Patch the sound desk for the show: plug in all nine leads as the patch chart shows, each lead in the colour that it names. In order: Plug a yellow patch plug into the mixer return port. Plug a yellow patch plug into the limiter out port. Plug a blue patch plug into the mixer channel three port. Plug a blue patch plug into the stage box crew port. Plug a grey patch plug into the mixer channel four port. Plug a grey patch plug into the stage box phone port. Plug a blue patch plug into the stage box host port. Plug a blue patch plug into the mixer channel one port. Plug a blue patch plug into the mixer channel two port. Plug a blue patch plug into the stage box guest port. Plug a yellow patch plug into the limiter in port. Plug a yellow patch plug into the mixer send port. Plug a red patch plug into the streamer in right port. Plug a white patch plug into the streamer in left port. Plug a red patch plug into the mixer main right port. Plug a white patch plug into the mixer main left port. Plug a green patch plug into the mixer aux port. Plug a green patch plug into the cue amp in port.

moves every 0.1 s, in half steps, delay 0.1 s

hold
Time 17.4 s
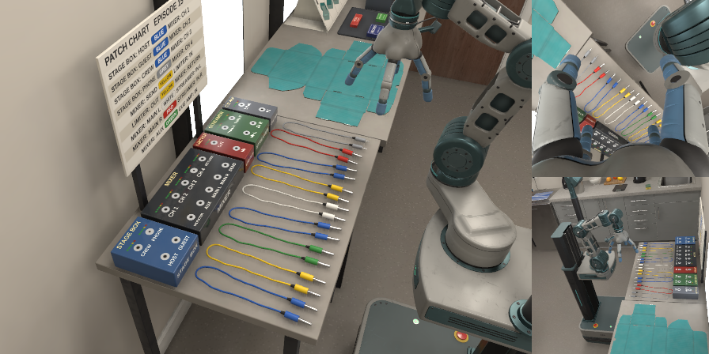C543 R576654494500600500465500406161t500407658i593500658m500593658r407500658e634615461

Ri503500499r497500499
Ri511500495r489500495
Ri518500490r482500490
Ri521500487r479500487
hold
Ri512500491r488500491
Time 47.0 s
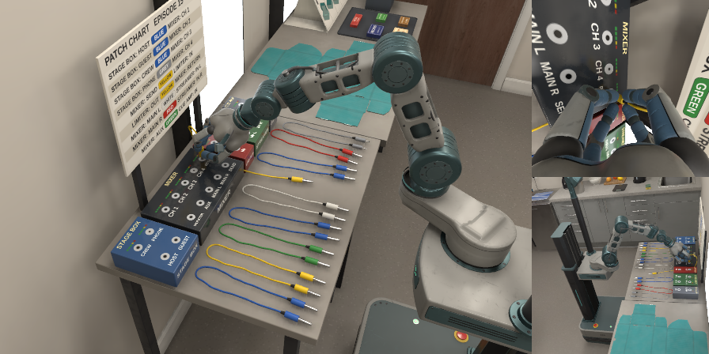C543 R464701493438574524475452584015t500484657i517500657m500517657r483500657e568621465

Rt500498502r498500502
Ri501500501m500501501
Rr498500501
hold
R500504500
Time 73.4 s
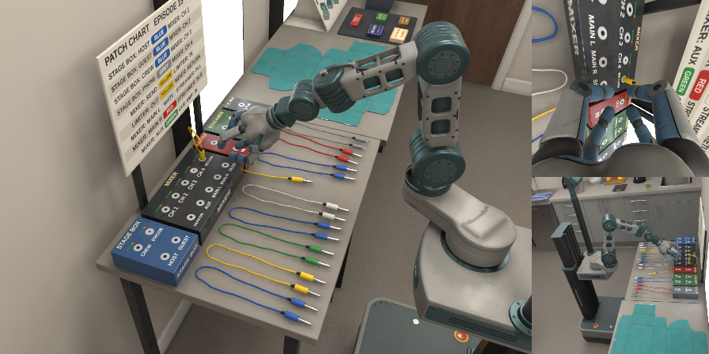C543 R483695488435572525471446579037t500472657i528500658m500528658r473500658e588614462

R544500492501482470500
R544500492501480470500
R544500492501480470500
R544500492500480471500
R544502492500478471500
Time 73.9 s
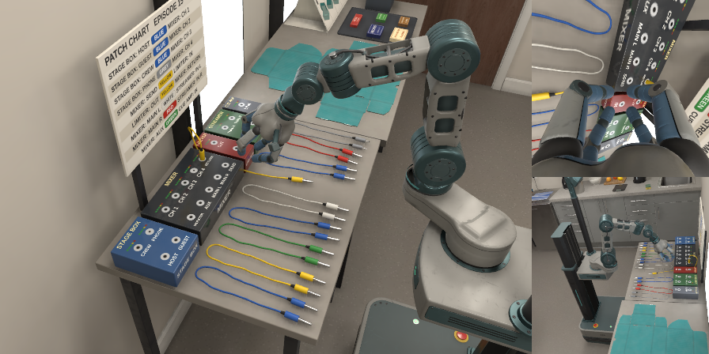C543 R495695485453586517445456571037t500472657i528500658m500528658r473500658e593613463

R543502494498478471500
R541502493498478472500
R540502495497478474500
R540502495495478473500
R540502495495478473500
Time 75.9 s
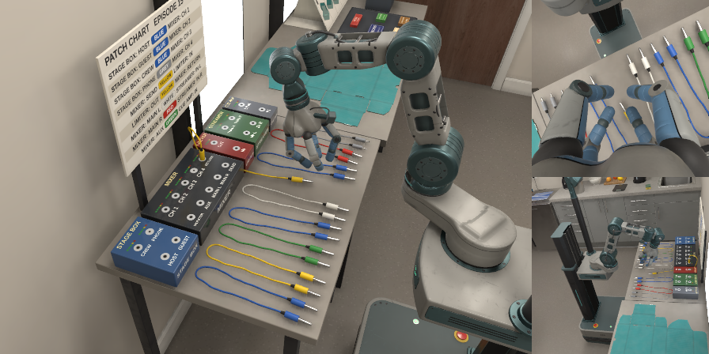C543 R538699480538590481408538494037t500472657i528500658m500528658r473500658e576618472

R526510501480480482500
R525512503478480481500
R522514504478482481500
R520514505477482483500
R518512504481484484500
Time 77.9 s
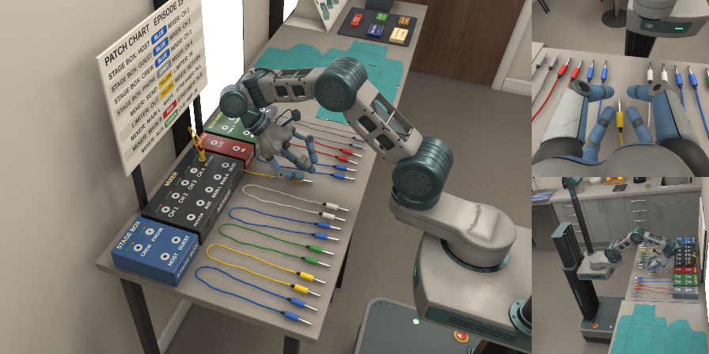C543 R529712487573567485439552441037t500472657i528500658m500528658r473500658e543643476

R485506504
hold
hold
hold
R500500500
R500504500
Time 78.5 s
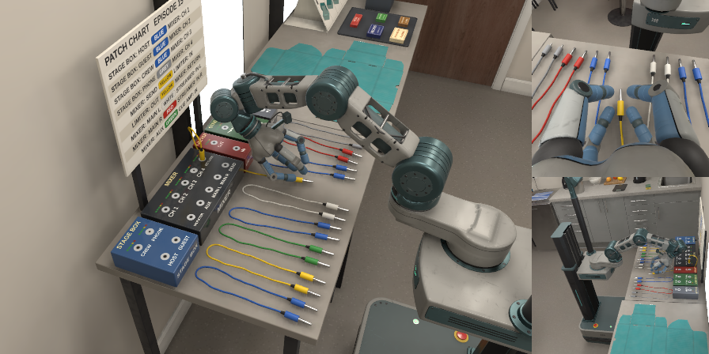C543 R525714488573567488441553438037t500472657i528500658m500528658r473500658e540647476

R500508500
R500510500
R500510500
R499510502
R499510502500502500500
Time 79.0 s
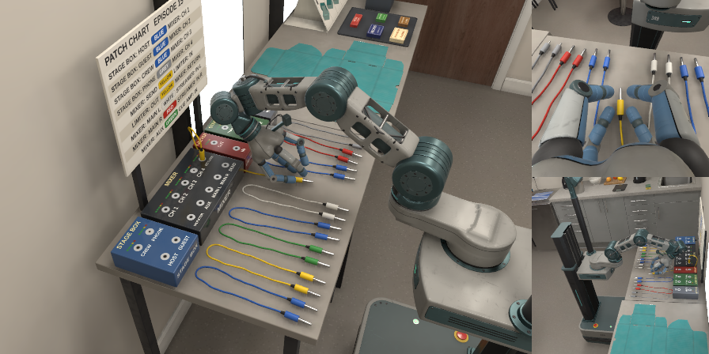C543 R525716488573567488441553438037t500472657i528500658m500528658r473500658e539648476

R498510499
R498508499
R500508500
R502508501
R502506501
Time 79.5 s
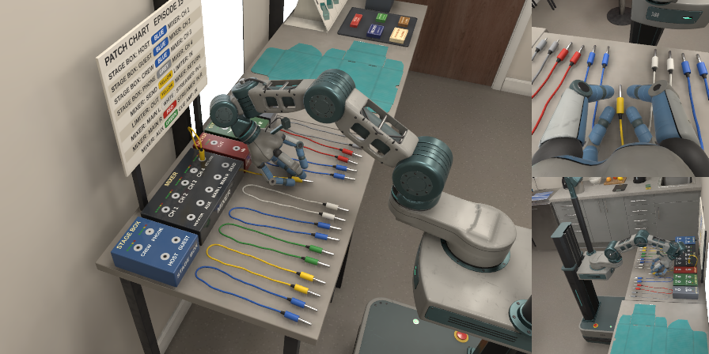C543 R524718488573567488441553439037t500472657i528500658m500528658r473500658e539650477

R500506500
R498506499
R500498500r499500500
R500498500
hold
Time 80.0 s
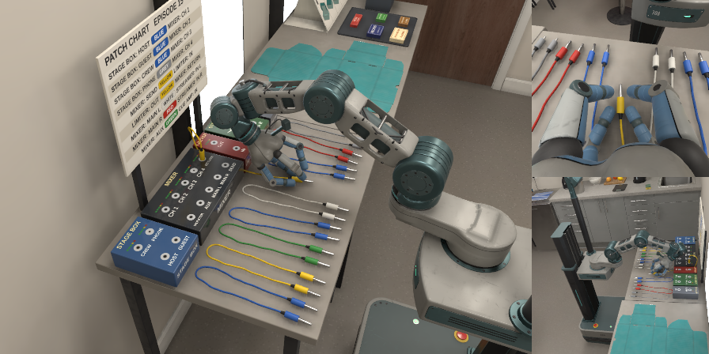C543 R525719488573567488441553439035t500472657i528500658m500526657r474500657e539650477

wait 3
R500502500m500502500
R500504500t500505500i494500500m500496500r505500500
R500506500r504500500
R500506500t500505500m500496500r504500500
Rt500505500i494500500m500496501r504500501
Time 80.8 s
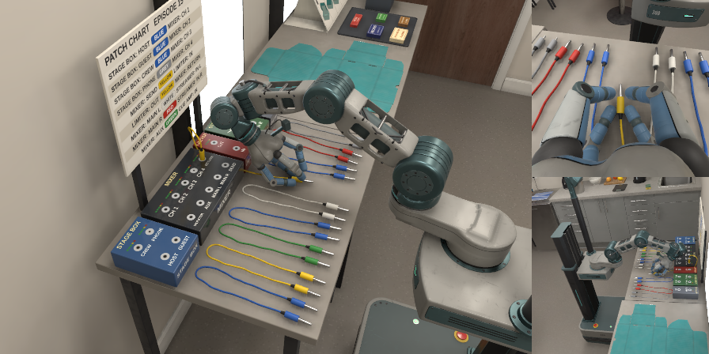C543 R525720488573567488441553439027t500477657i523500658m500523657r477500657e539650477

Rt500505500i494500500m500497501r503500501
Rt500505500i494500500m500502501r498500501
Rt500505500i494500500
Rt500505500i494500500
Rt500505500i494500500m500502500r498500500
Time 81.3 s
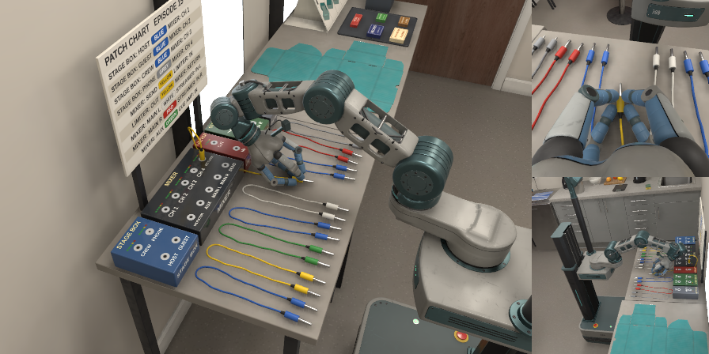C543 R525720488573567488441553439018t500484657i515500658m500521657r479500657e538651477

Rt500505500i494500499
Rt500505500i494500499
Rt500505500i494500500
Rt500503499i498500499m500501500r500500501
Rt500504497i493500496m500496498r505500498
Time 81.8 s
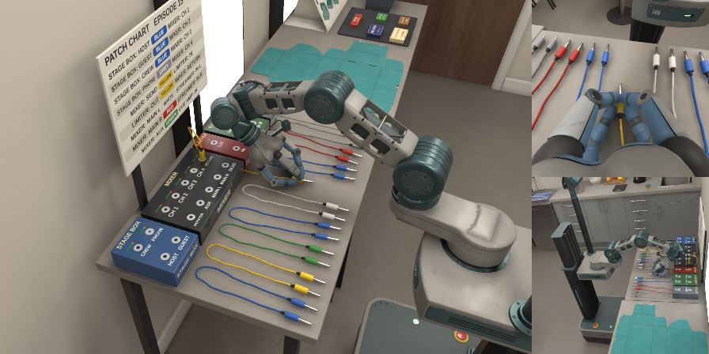C543 R525720488573567488441553439014t500489659i511500659m500521657r478500657e539651477

Rt500507495i489500492m500491496r509500496
Rt500508496i488500493m500490496r509500496
Rt500507496
hold
hold
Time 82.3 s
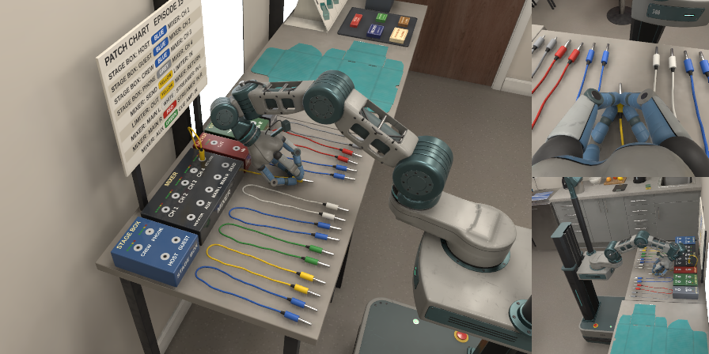C543 R525720488573567488441553439010t500490657i509500657m500519656r481500656e538651477

hold
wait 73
Re492506489
hold
Re490510484
hold
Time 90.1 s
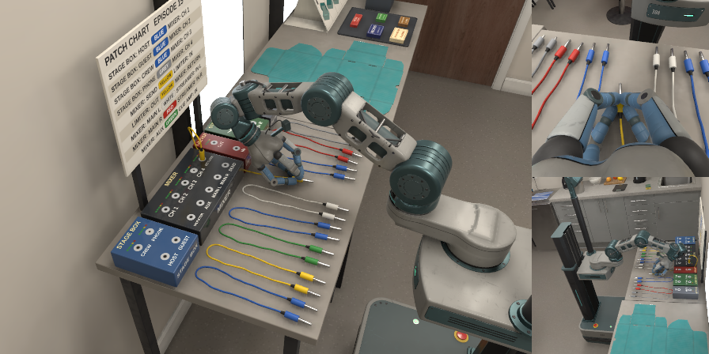C543 R524720488573567488441553439010t500490657i509500657m500519656r480500656e538651476

Re494512484
R500494500
R500486500
R499478502
R499474502
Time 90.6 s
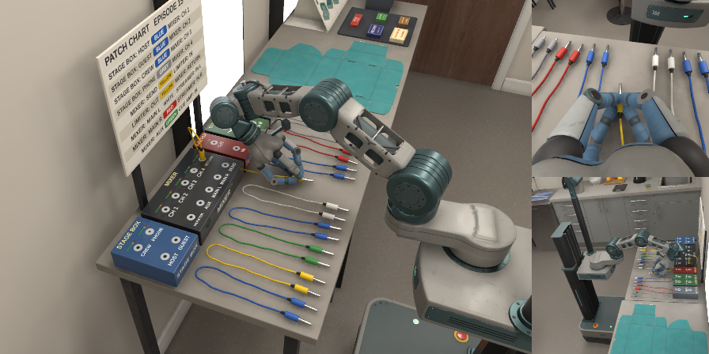C543 R524718488573567488441553439010t500490657i509500657m500519656r480500656e537651472

R497472501502500505500e511474501
R497472501504502511500
R497472505505504518500
R490472507506504525500
R485470508506504529500
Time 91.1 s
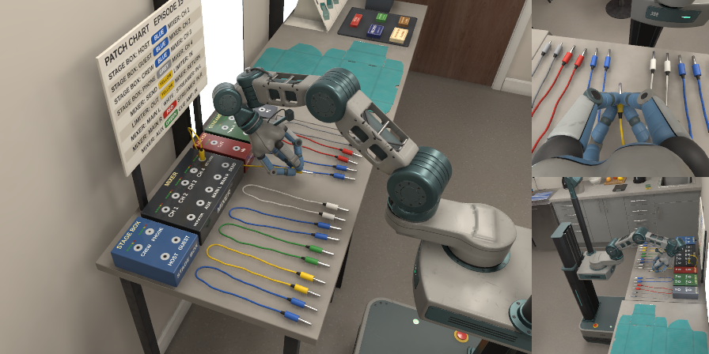C543 R524712488567573489436549441010t500490657i509500657m500519656r480500656e540645472

R483468512506506529500
R481470513507506528500
R478472514507506528500
R475474515506506529500
R474476517506506529500
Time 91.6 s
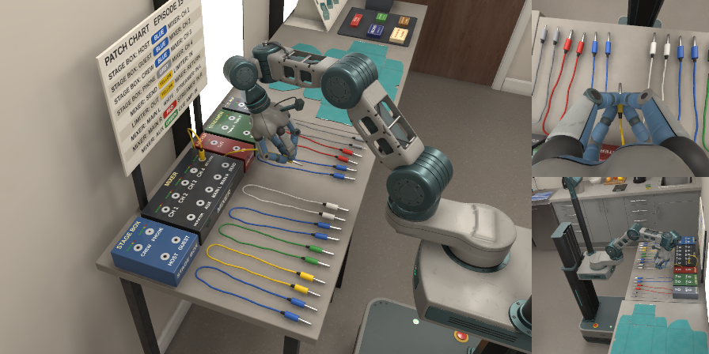C543 R517703492542590492421532448010t500490657i509500657m500518656r480500656e549635472

R474480517504504529500
R474482514504504529500
R474484512505506527500
R476488509504506524500e501516478
R476492509506504525500
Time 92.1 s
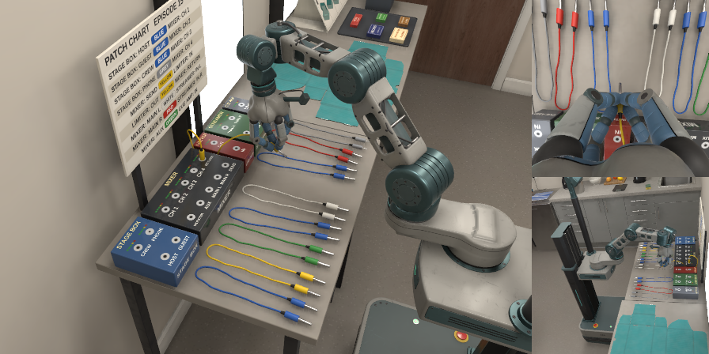C543 R510698496519598496413514452009t500490657i509500657m500518656r481500656e551635474

R474490508510502527500
R474490514510502527500
R472492513510502527500
R468492512511502527500
R466490511512502530500
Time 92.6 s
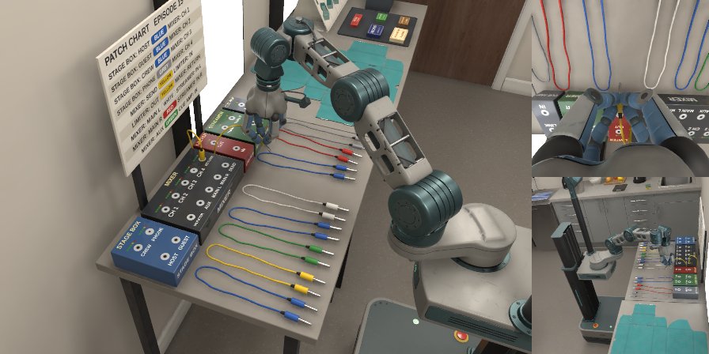C543 R502696499494600502411496455009t500490657i509500657m500518656r481500656e553643465

R465492514511502529500
R465494514511502529500
R463496513511502529500
R464496512511502529500
R463496513509502528500
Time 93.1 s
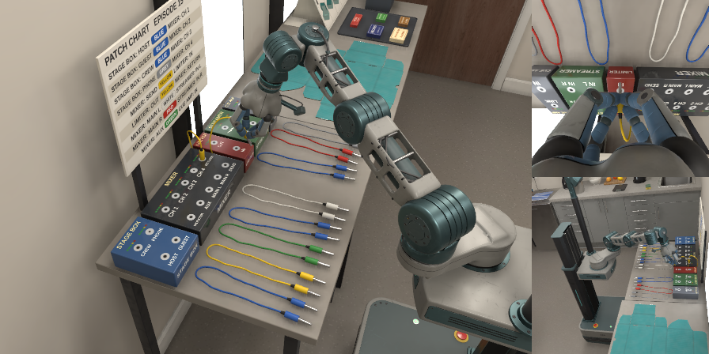C543 R491694503468594512414476455009t500490657i509500657m500518656r481500656e556656463

R461498513509502528500
R461500513509500528500
R465500513510502527500
R464506521510502522500
R463514518509502519500
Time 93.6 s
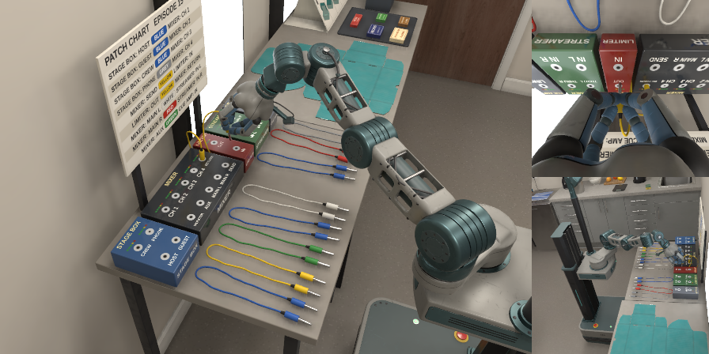C543 R480693506446582519422459454009t500490657i509500657m500518656r481500656e561666455

R467512513508502515500
R475510510506502511500
R486508507e500506491
hold
R500500500
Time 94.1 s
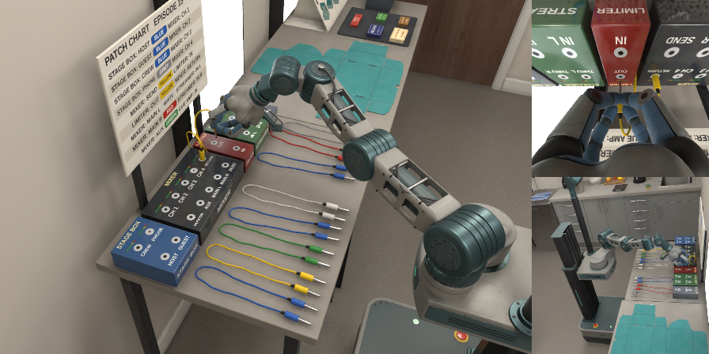C543 R473696510437574523427452452009t500490657i509500657m500518656r481500656e561671451

hold
hold
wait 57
R498502499
R496506500502500501500e501500494
R494510499
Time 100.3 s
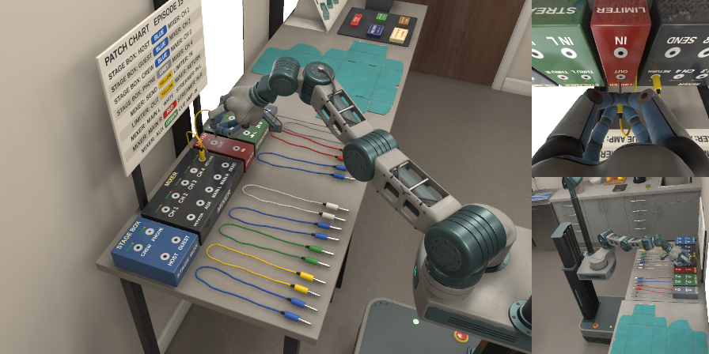C543 R472697510436574524427452452009t500490657i509500657m500518656r481500656e561671450

R495512502
R496514503
R497506501
R500502500
hold
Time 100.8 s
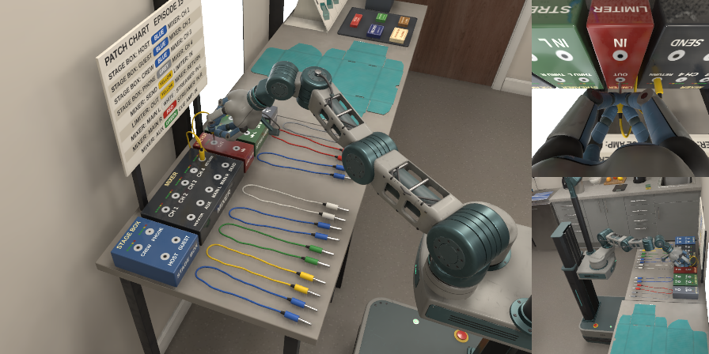C543 R471699510436573524427452452009t500490657i509500657m500518656r481500656e561672450

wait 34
R500502500
R501504498e503496493
R501506498
R501506498e503494493
R501506503
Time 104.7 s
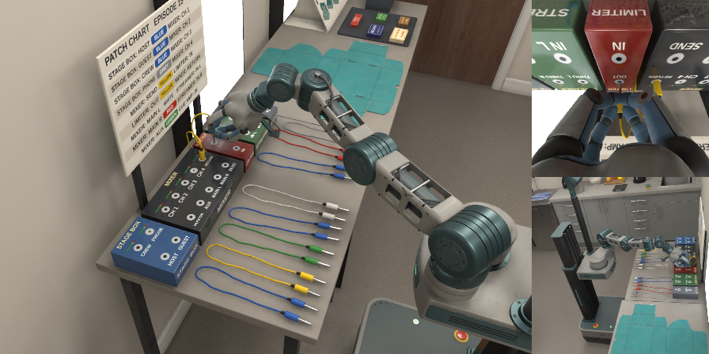C543 R471700510436573524427452452009t500490657i509500657m500518656r481500656e561672449

R502506501e506494492
R500508500
R498508499
R499510502
R500508500
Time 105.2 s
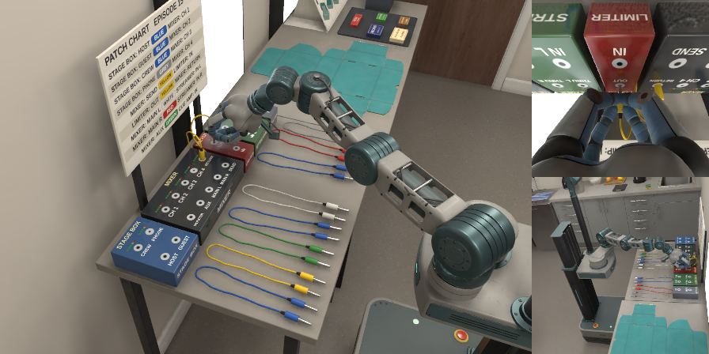C543 R471702510436573524427452452009t500490657i509500657m500518656r481500656e562671448

R502508501
R502510501
R500510500500500500500
hold
R500506500
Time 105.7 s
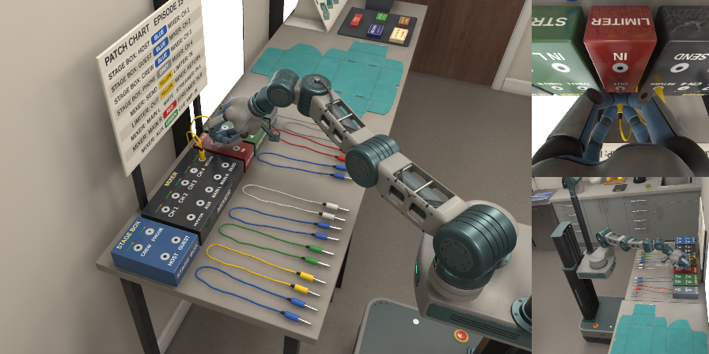C543 R471704510436573524427452452009t500490657i509500657m500518656r481500656e562672448

hold
hold
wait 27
Rt500505497i491500495m500494498r507500497
Rt500498499i499500498m500498500r503500499
Rt500491500i509500499m500502501r499500500
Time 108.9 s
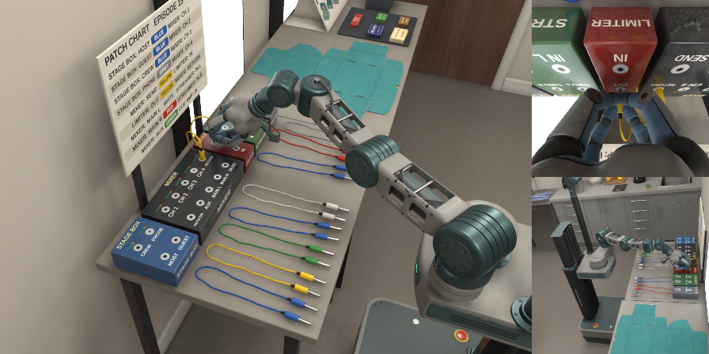C543 R472704510436573524427452452009t500490657i509500657m500518656r481500656e562672448

Rt500489500i512500500m500503501r498500501
Rt500492501m500503501r498500501
hold
R498494499m500502501
R497484501
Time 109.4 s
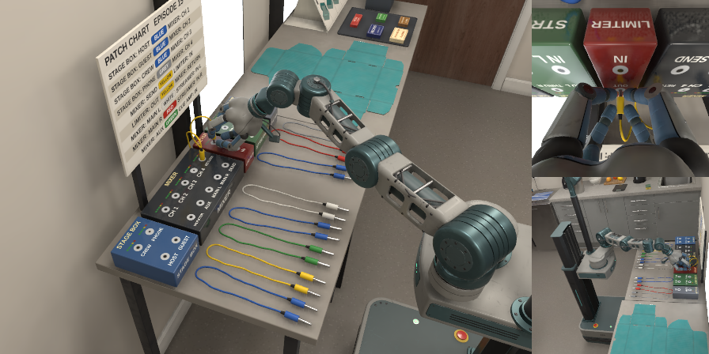C543 R472704510436573524427452452024t500479657i521500657m500521657r478500657e562672448

R495478502e496474498
R495482502
R496488503m500499500
R497496501
hold
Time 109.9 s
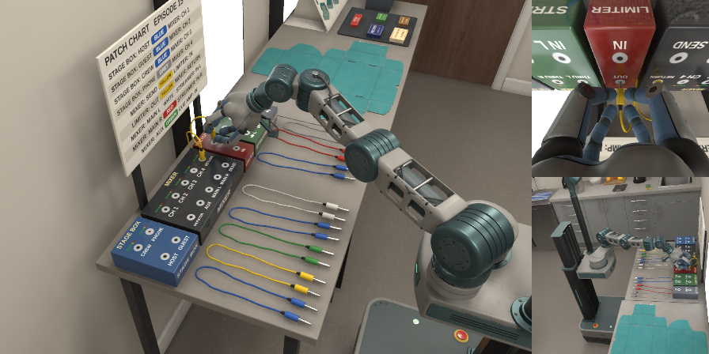C543 R470700510436573524427452452025t500479658i522500657m500522658r478500658e561668448

hold
Rt500505500i495500500m500494500r505500500
hold
Rt500505500i495500500m500494500r505500500
Rt500503499i497500499m500496498r504500498
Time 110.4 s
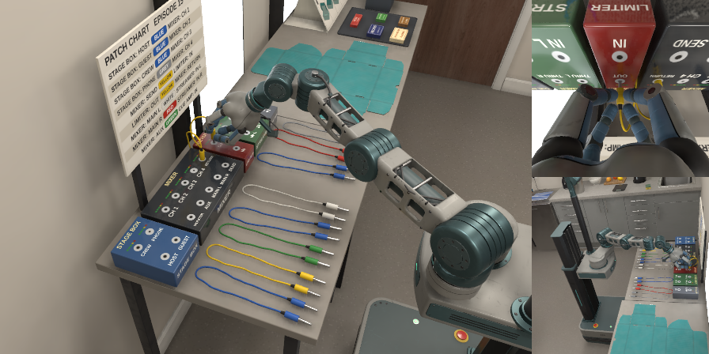C543 R470700510436573524427452452017t500482658i519500657m500518658r481500658e561668448

Rt500508496i489500494m500488494r512500494
Rt500512493i482500490m500481489r519500489
Rt500510495r518500491
Rt500506497i489500494m500484491r516500492
Rt500506497i489500494m500484491r516500491
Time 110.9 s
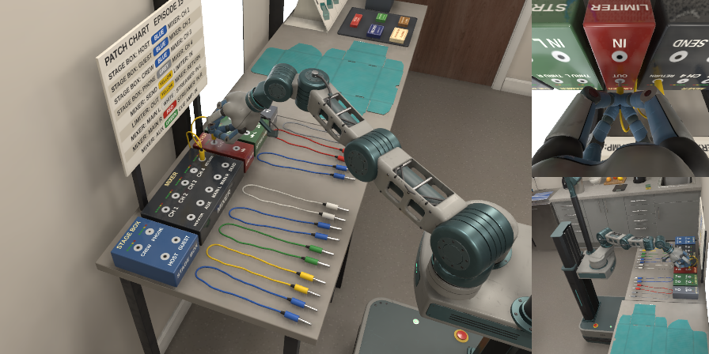C543 R470700510436573524427452452005t500490654i510500654m500513656r486500656e561668448

Ri490500494
Ri490500495m500485492r515500492
R500504500t500505497i491500495
R500510500r514500492
R500514500t500505498m500486493r514500493
R500518500
R500518500m500486492
R500520500i492500496m500486493r514500493
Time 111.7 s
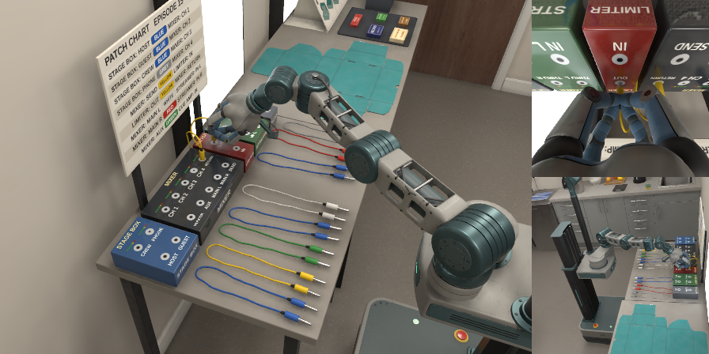C543 R470701510436572524427452452005t500490655i510500654m500514656r485500656e562669448

R500522500t500504498i493500497m500487494r513500494
R500522500t500503498i494500497m500488494r512500494
R500524500m500489494r511500494
R500522500t500502499i495500497m500490495r510500495
R500520500
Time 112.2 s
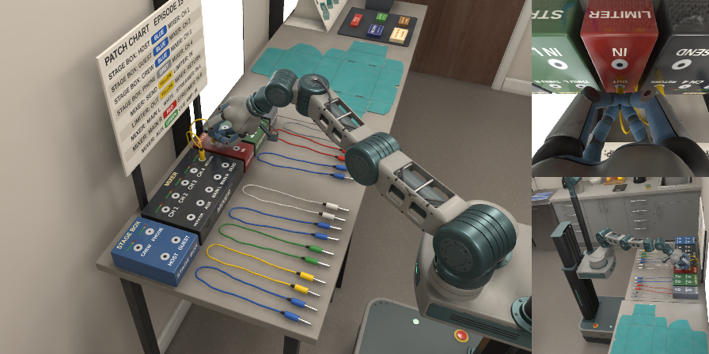C543 R470703510435572524427451451006t500489655i510500654m500514657r485500656e562670447

R500520500t500503499m500489495r511500495
R500520500
R500520500
R500522500r510500495
R500524500t500502499i496500498m500490496
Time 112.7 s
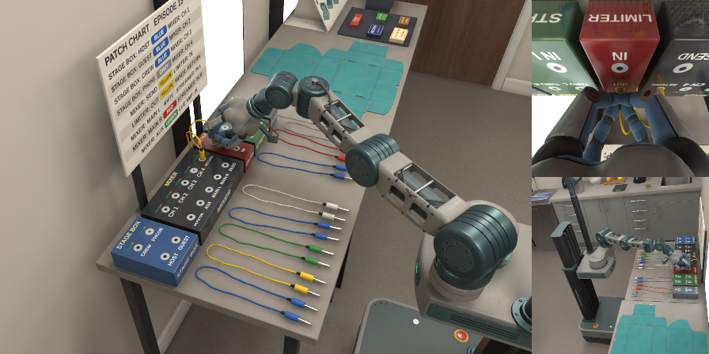C543 R470704510435572525427451451006t500489655i510500654m500514657r485500657e562671447

R500526500m500491496r509500496
R500528500
R500528500497500496500i497500498
R500530500m500491496r508500496
R500530500497500496500
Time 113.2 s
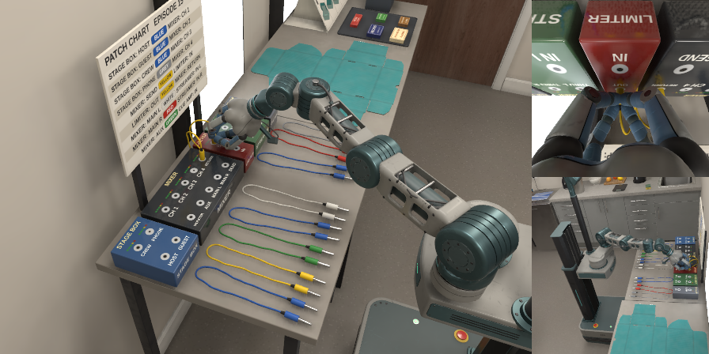C543 R470705510434571525428451451006t500489655i511500655m500514657r485500657e562672447

Rt500501500i498500499m500493497r507500497
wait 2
R500524500t500501499
R500518500e496490500
R500514500
R500508500
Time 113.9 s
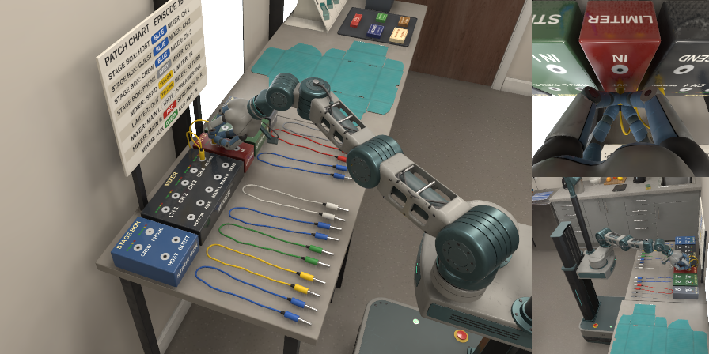C543 R470705510434571525428451451007t500489656i511500655m500515657r485500657e563671447

R500504500
R499502502500500500500t500502499i496500498m500491496r508500496
R500502500t500503499i495500498m500490496r510500496
R500502500t500504498i494500497m500489495r511500495
Rt500504498i493500497m500488494r512500494
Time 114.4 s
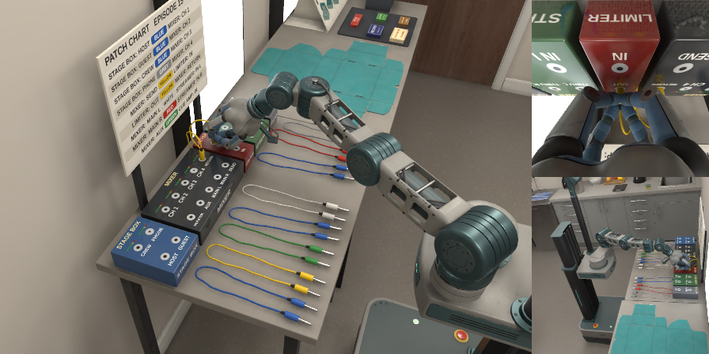C543 R470704510435571525428451451007t500489655i511500655m500514657r485500657e563670447

Rt500505497i492500496m500487493r513500493
Ri491500495m500485492r514500492
Rt500505497
R500500500
R500498500
R500496500r514500493
hold
R500496500
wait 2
Ri492500496m500487493r513500493
Rt500498500i500500499m500495496r505500496
Rt500488502i511500502m500507500r494500500
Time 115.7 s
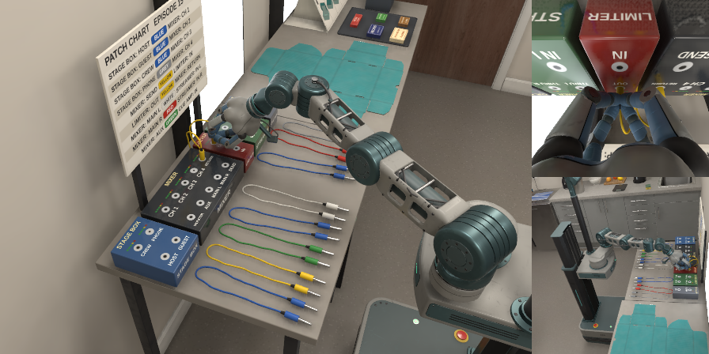C543 R470704510435572524428451452005t500490655i510500654m500514657r485500657e562669447

Rt500484503i517500503m500514501r487500501e503480495
Rt500486502i515500503m500514501r487500501
Rt500493501r491500501
Rm500503500r497500500
hold
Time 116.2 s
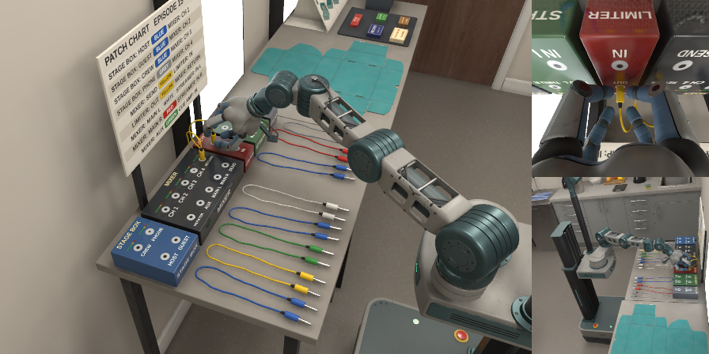C543 R470704510435572525428451451037t500473658i527500658m500528657r472500658e563667446

Ri501500500
hold
R503498499
R505494498e504480495
R511490496
R521486492
R537478487
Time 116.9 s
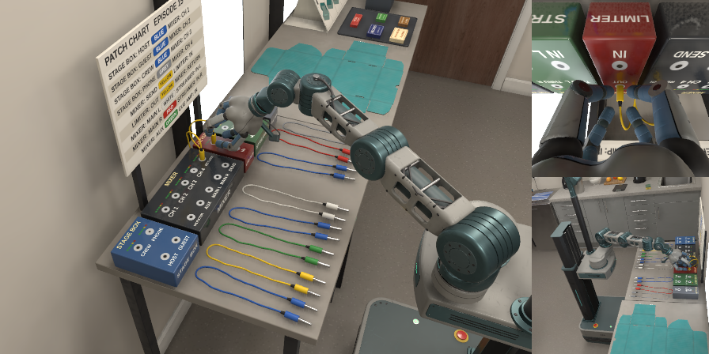C543 R472702510435572525428451451037t500472658i528500658m500528657r472500657e564664445

R559468479
R566464476
R560470480
R543480485
R521490492
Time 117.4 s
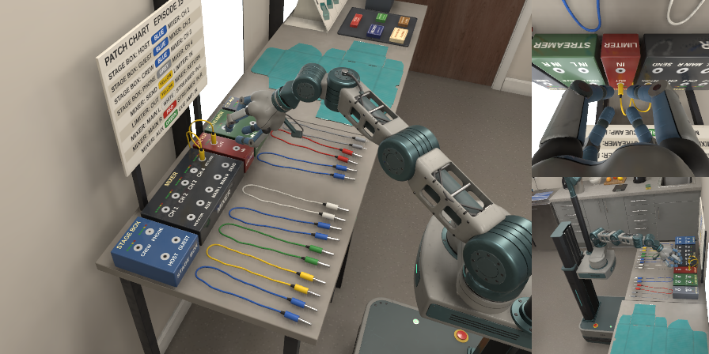C543 R487694504434571525428451451037t500472658i528500658m500528657r472500657e577659440

hold
hold
hold
R500496500
R500486500e500488500
